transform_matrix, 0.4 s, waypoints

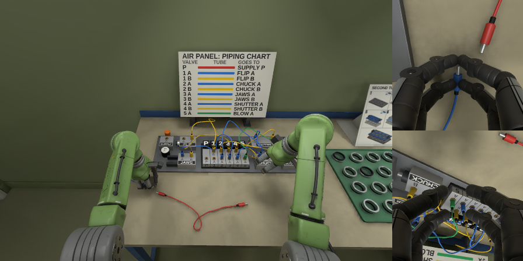R 513 -257 160, 26 15 -95, -50 86 0, 21, tips 18 -19 146, 18 18 146, -18 19 146, -18 -18 146. L 510 188 23, -1 -17 -99, -100 8 0, 0, tips 18 6 146, 18 -6 146, -18 -8 145, -18 8 145. Base. Head 0 46. Camera 112 0 743, 70 0 -72, 0 -100 0
right matrix: -0.823 -0.503 0.263 0.513 -0.479 0.864 0.154 -0.257 -0.305 0.001 -0.952 0.160; gripper: 0.021; thumb: 0.018 -0.019 0.146; index: 0.018 0.018 0.146; middle: -0.018 0.019 0.146; ring: -0.018 -0.018 0.146
left matrix: -0.078 -0.997 -0.010 0.510 -0.983 0.079 -0.166 0.188 0.166 -0.003 -0.986 0.023; gripper: 0.000; thumb: 0.018 0.006 0.146; index: 0.018 -0.006 0.146; middle: -0.018 -0.008 0.145; ring: -0.018 0.008 0.145
base: 0.000 0.000 0.000
head: 0.000 0.798

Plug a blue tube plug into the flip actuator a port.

right matrix: -0.823 -0.503 0.263 0.513 -0.479 0.864 0.154 -0.257 -0.304 0.001 -0.953 0.160; middle: -0.018 0.018 0.146; ring: -0.018 -0.019 0.146
left matrix: -0.083 -0.996 -0.015 0.509 -0.982 0.084 -0.172 0.187 0.172 0.000 -0.985 0.018; thumb: 0.018 0.004 0.145; index: 0.018 -0.003 0.145; middle: -0.018 -0.007 0.145; ring: -0.018 0.007 0.145
